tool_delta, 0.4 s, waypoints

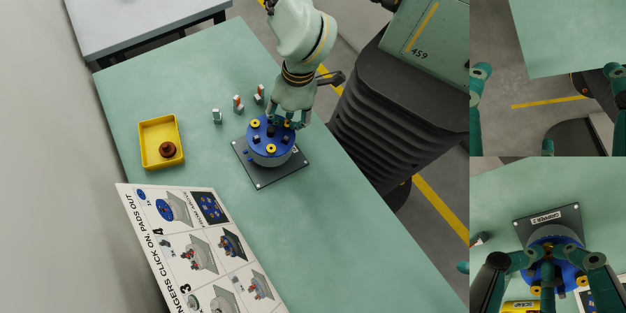R 92 551 357, 0 100 0, -33 0 -94, 14, tips 0 -14 147, 13 7 147, -13 8 147. L 386 472 -29, 0 100 0, -73 0 69, 142, tips 0 82 147, 71 -41 147, -71 -41 147. Base. Camera 689, -6 90 43, 100 6 0

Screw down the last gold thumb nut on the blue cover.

R501500505500501544495t500502500i498499500m503499500 L500500500 B500500500
